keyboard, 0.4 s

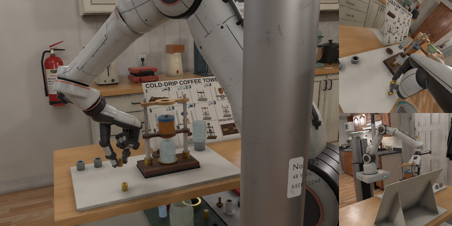R -164 367 880, 0 100 0, 72 0 69, 2, tips 21 49 176, 22 82 178, 9 62 94, -14 58 83, -30 58 75. Camera 466, -1 25 97, 100 4 0

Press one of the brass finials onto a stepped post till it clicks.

> d9 r90 w12 q9 x2 middle 0 1 -3 ring -1 2 -3 little 0 1 -1
